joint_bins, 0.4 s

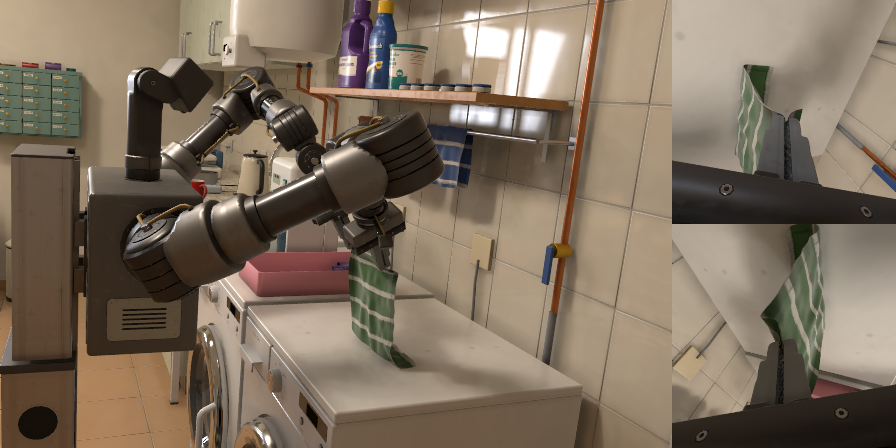R joints 124 29 -97 122 -61 0 92, 515 -71 1067, 44 39 -81, -88 -2 -48, 3. L joints 136 18 -110 120 -64 6 103, 513 97 1069, 48 -10 -87, 88 2 48, 3. Torso joints 637. Base. Camera -50 -1242 1375, 36 92 -18, 93 -35 8

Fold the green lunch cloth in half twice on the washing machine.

122 128 129 145 128 130 147 0 122 128 130 145 132 132 145 14 127 128 128 128
